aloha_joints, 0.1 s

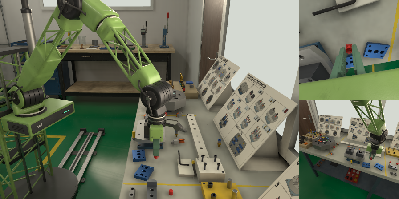R joints 12 44 93 0 43 -32, 901 -175 33, 0 0 -100, 35 -94 0, 17. Torso joints 580. Camera 1154 -875 535, -35 87 -35, 93 37 0
[0.206, 0.761, 1.627, 0.002, 0.752, -0.559, 0.16, 0.580]

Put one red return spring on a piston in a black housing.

[0.196, 0.710, 1.619, 0.002, 0.812, -0.550, 0.09, 0.580]
